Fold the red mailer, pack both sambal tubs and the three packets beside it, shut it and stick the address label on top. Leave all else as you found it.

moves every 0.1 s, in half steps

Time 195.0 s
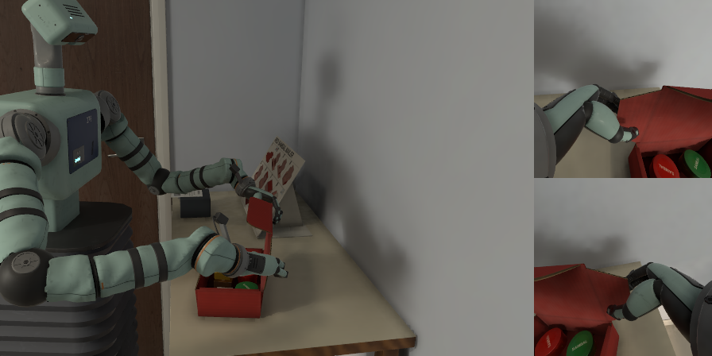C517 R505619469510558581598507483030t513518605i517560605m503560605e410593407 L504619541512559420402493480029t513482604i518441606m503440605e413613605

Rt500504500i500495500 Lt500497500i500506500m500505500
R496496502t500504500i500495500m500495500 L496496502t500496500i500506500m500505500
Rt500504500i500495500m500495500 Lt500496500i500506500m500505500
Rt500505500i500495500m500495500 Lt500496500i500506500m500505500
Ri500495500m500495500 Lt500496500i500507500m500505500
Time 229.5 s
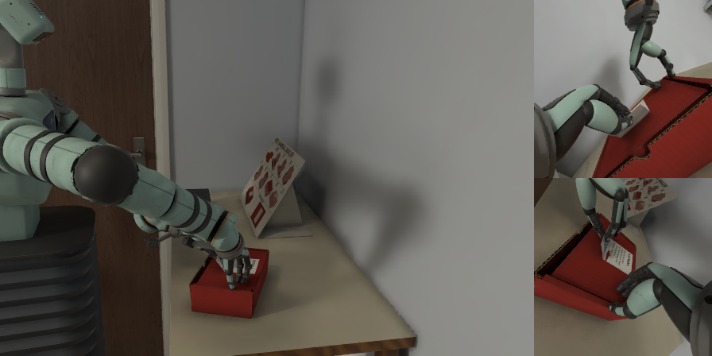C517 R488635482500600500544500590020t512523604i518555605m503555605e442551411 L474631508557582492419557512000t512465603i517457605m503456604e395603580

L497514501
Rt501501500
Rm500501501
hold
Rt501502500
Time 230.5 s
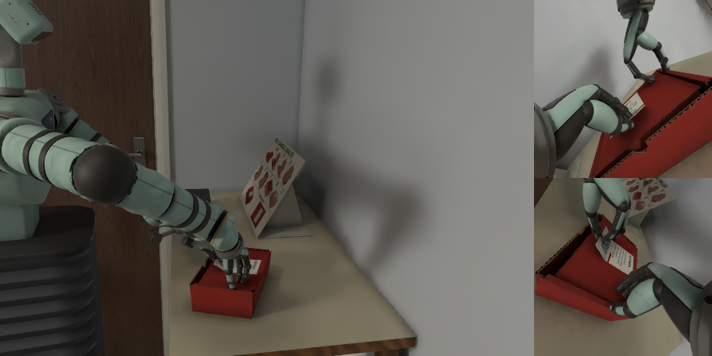C517 R487635482500600500544500590020t512523605i518556605m503556606e442551411 L475633508538593495408538513001t511470605i517457605m503456604e400599578

Rt502501500m500501500 L523502495511500564500t501497499i500500499m500500499e549438453
L518504495510502562500t502495499i500499500m500499500
L512506495508502555500t502495498i500497500m500496500e537440443
L501506498505500535500t503499498i500487501m500489501e524456464
L491504501503500518500t503491497i500492501m500494502
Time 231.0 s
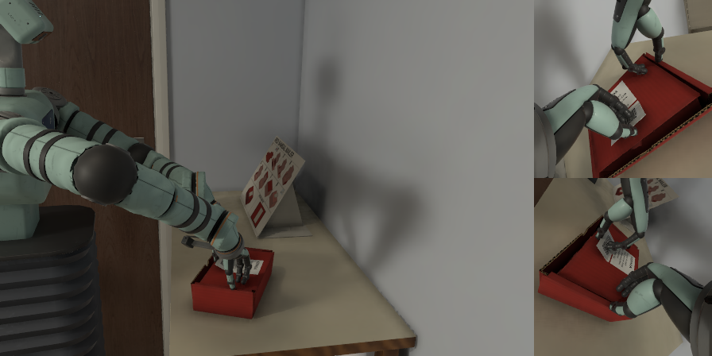C517 R488635482500600500544500590019t512524604i518556605m503556605e442551412 L477634508489599502402489515016t511480606i517453604m503451604e410584567

L486502504t503496497i500486501m500491502
Rm501501500 L486498504501500503500t501499499i500493501m500495501
Rt501500500 L486496504t500509501i500489500m500491500
L486496504t499506501i500494500m500496500
L489496503t499510501i500490500m500493500
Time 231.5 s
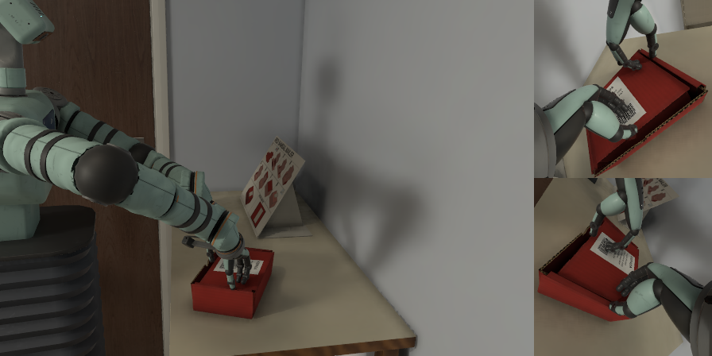C517 R488635481500600500544500590020t513524604i518556605m504556605e442551411 L474634508486599502402486515029t513480604i517438605m503440605e410584568

L491496501t500513500i500486499m500489500
Lt500517500i500481499m500484500
Rt501499500m499500501 L497492503t500502500i500494500m500498500
L497478503t500503500i500494500m500498500
L504466499t500492500i500505501m500505500
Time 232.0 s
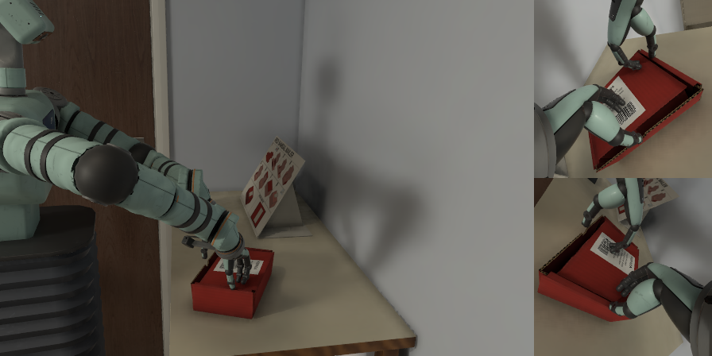C517 R488635482500600500544500590020t513523604i518556605m504556605e442551411 L473633508486599503402486515054t513492605i517423605m503429606e410584570

L528474497t500489500i500512501m500508500e515470480
L549488491499500497500t500488500i500513500m500512500e520456464
L553500486497500489500t500489500i500511500m500512500e516456463
L550508487497500482500t500492500i500510500m500506500e510466468
L547510492496500480500t500497500i500511500m500506500e506476468
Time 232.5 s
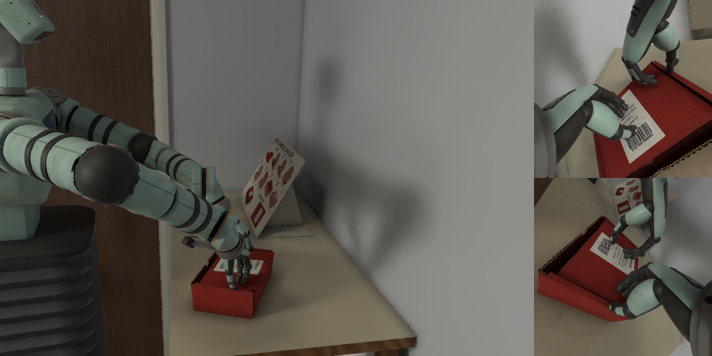C517 R488635482500600500544500590020t513523604i518556605m503555605e442551411 L485630506492600502401492515026t513478605i517438606m503443606e414575562

L540508494497500482500t500497500i500506500e502484469
Rt501500501 L524504497497500489500t500500499m500501500e501488477
L511500499498500493500t501492498i500505499m500503499e500494487
Lt500501500i500501500m500501500
Rm500501500 Lt500495499i500505499m500503499
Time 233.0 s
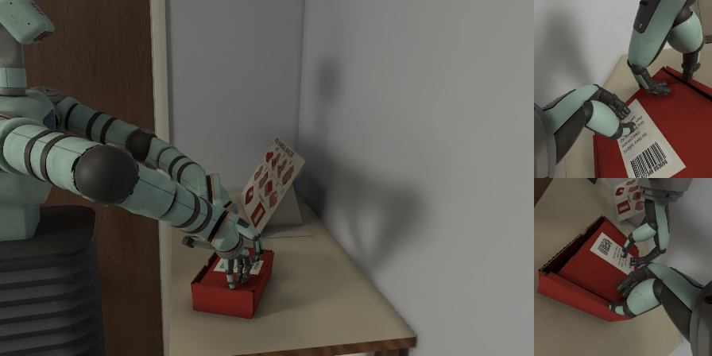C517 R488635482500600500544500590020t513523605i518556605m503556606e442551411 L492632505501600500401501515014t513473604i517447605m503447605e414572557

Lt499502501i500499500m500499500
L497498501i501500500m500499500
Lt500502501i500499501
hold
Rt500499500m500499500 L497498503
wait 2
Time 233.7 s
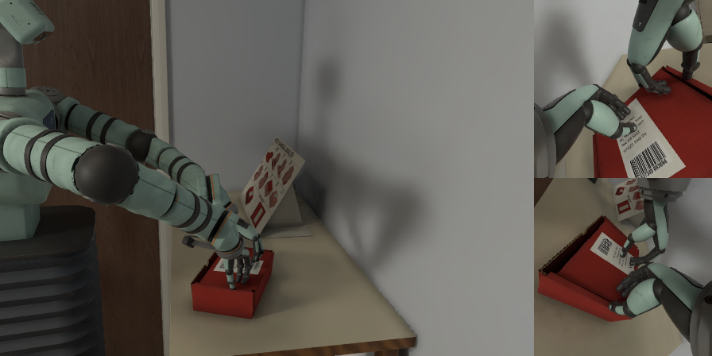C517 R488635482500600500544500590020t513523605i518556605m503556605e442551411 L492632505501600500401501515016t513475605i517447606m503446605e414572558

L503508503500506500500
L508518502500510500500t500502500i500498500m500498500e498498479
L499514502t500507500i500493500m500493500e501496492
L490504505t500502500i500497500m500499500e501500511
Rt500499500m501501500 L484504505t500507500i501491500m500494500e501500517
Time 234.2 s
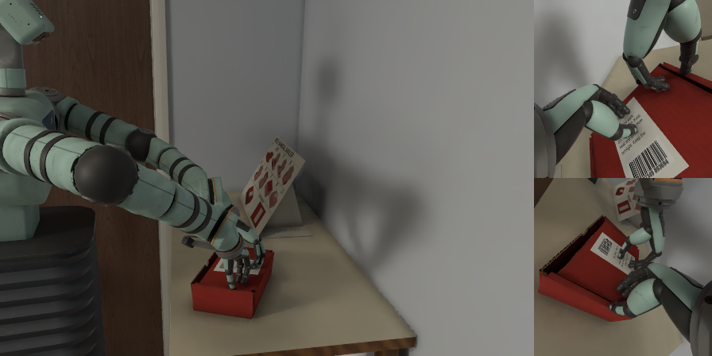C517 R487635482500600500544500590019t513523605i518556605m503555605e442551411 L492635505502600500402502519023t513479605i517445605m503442605e414571557

L484504505t500502500i501494500m500498500e503496516
L482506505t500507500i501490500m500493500e503498516
Rt500499500 L482504505t500501500i500496500m500498500e501502515
L482504505t500508500i500493500m501493500e500504513
Rm499501500 L482506505t500505500i500497500m501497500
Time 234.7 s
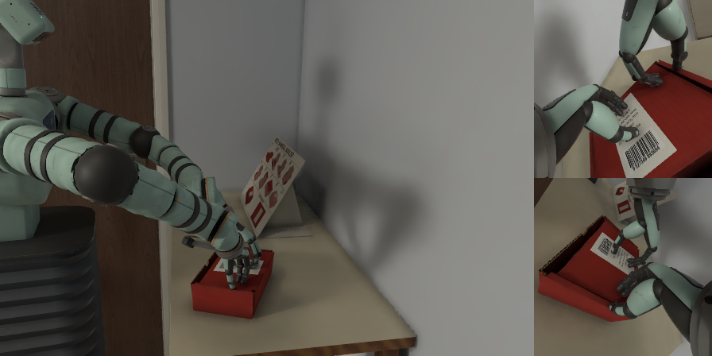C517 R488635482500600500544500590020t513523604i518556605m504555605e442551411 L489635506502600500402502519036t513483605i518432605m503437605e415570563

L482506505t500511499i500493499m501491500
L482504505t500507499i500499499m500495500
L484504505t500512499i500494499m500490500
L486504504t500512500i500492500m500487500
Lt500514500i500489501m500481499
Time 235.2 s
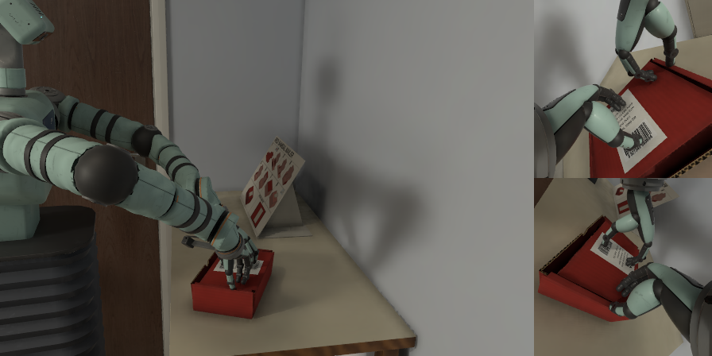C517 R488635482500600500544500590020t512523604i518556605m503556605e442551411 L485635507502600500402502519060t512497604i518423604m504424604e415571566

L495502503t500514499i500487500m500477498
Lm500477497
Rt501499500 Lm500484497
Rm500500501 L497500501m500493499
Lm500507503
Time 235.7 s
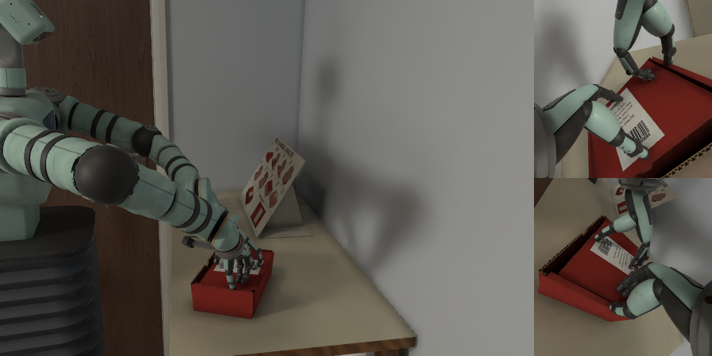C517 R488635482500600500544500590020t513523604i518556605m503556605e442551411 L485636507502600500402502519081t512511603i518411604m504398601e415571567

Rt501503500i500498500m500499500 Lm500511504
Rt501508499i500495499m500498500 Lm500511503
Rt501510498i500494498m500498499 Li499499500m500510503
Lm500511502
Rt500504499i500499500 Lm500511502
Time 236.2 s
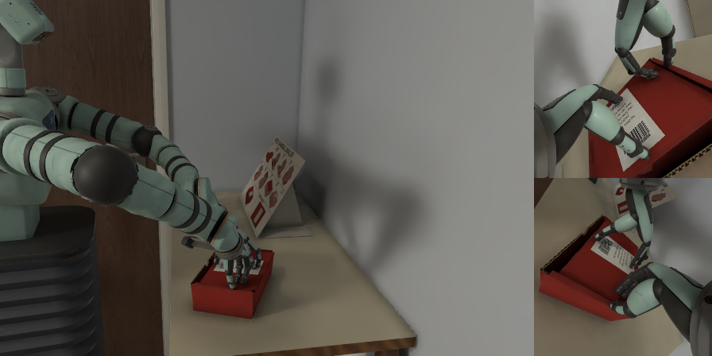C517 R487635481500600500544500590014t513525604i518551604m503554605e442551411 L485635506502600500402502519081t512511603i518410604m503404604e415571567

R498490506t500497501i500505502m500502501 L497490503m500512502
R498474506t500495501i500506502m500503501 L498474506i501500500m500511502
R503446499503504499500t500488501i500511501m500508501 L491446520500496500500m500503501
R506422489503510499500t500486500i500514500m500513500 L479422539501492498500m500497500
R511428480504522495500t500483500i500517500m500516500 L468430567499484496500m500495499e502456580
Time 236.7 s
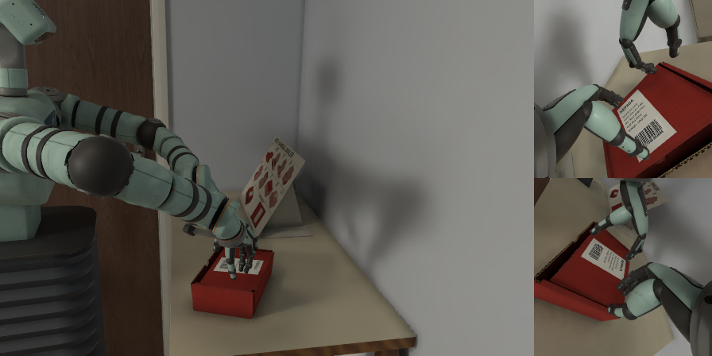C517 R489625481501600501547499588031t513517605i518561605m503561605e440545408 L484625511503600500401502516081t512511603i518413605m503415606e416565575

R517450472507536492500t500483500i500518500m500518500 L460456598500476494500m500496499
R525466468509544490500t500482500i500518500m500519500 L459472615501472492500
R528470465511544491500t500482498i500515499m500518500 L461478620500472494500
R521478473508532494500t500488498i500509499 L465480615502474494500
R507490490503514497500i500506499 L466478605502476494500e465480575
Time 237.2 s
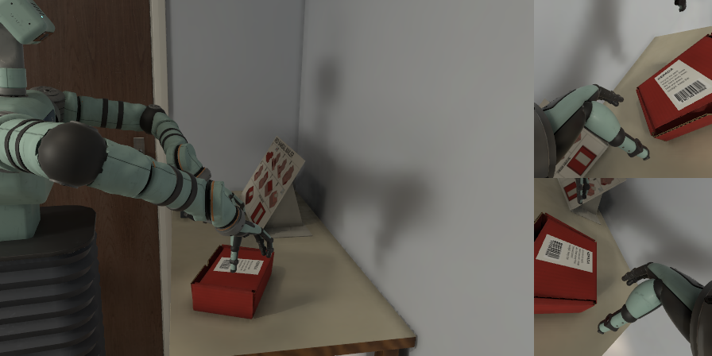C517 R496615472509599507574489566080t513492604i518586605m503587606e434541402 L473617540510599501401510493081t512511603i518413605m503411605e409560602

L473484577501482496500e472484554
L483490545501488498500e485490527
L494494519e495496509
L498496506
L497498501
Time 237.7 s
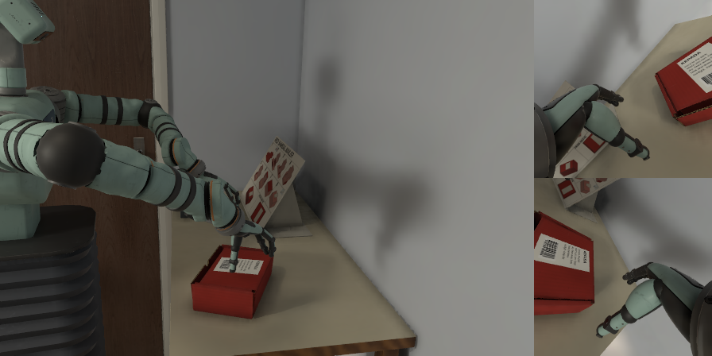C517 R496615472510599507575488565080t513490603i518588605m503589605e434541402 L470615551512599503402513483081t512511603i518413605m503411605e405557609

hold
hold
hold
R495496503
R494494504
hold
